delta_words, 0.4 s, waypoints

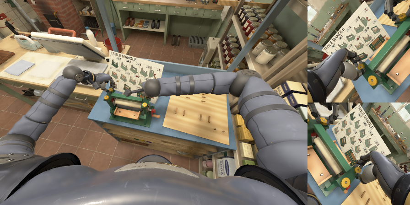R -40 527 367, 0 100 0, -23 0 97, 15, tips 8 31 123, 24 59 125, 5 63 125, -10 40 61, -21 39 55. L -265 528 417, 0 100 -1, -53 -1 -84, 14, tips 22 -32 124, 24 -63 125, 4 -60 125, -10 -40 61, -21 -40 55. Base. Camera 747, 0 85 52, 100 0 0

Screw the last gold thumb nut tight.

R right 2 up 1 away 1 cw 41 close 15t516534484i496484494m500481491r500501495l500501497 L right 3 up 1 near 1 cw 40 close 14t492469485i496522491m501514493r500499496l500499497 B500500500
